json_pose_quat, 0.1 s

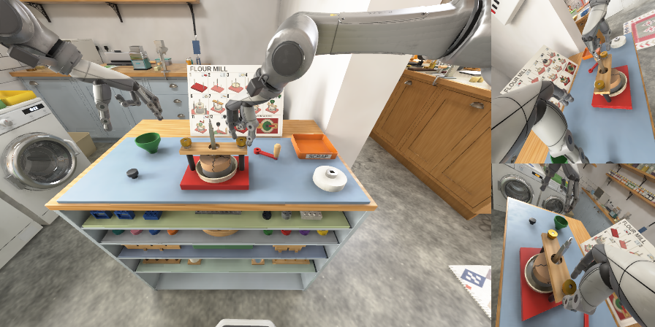R 535 21 151, -1 0 -100, 68 73 -1, 22, tips 14 24 134, 16 78 136, 7 47 79, -11 44 71. L 550 308 192, 1 0 -100, -64 76 -1, 104, tips 9 10 133, 25 -112 135, 7 -113 135, -11 -43 71. Camera 140 3 383, 77 1 -63, 2 -100 0
{"right": {"position": [0.535, 0.021, 0.151], "rotation": [0.004, -0.367, -0.930, 0.001], "gripper": 0.022, "thumb": [0.014, 0.024, 0.134], "index": [0.016, 0.078, 0.136], "middle": [0.007, 0.047, 0.079], "ring": [-0.011, 0.044, 0.071]}, "left": {"position": [0.550, 0.308, 0.192], "rotation": [0.003, -0.343, 0.939, -0.003], "gripper": 0.104, "thumb": [0.009, 0.010, 0.133], "index": [0.025, -0.112, 0.135], "middle": [0.007, -0.113, 0.135], "ring": [-0.011, -0.043, 0.071]}}

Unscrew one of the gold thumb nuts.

{"right": {"position": [0.534, 0.022, 0.152], "rotation": [0.004, -0.447, -0.895, 0.002], "middle": [0.007, 0.047, 0.080]}, "left": {"ring": [-0.011, -0.044, 0.071]}}
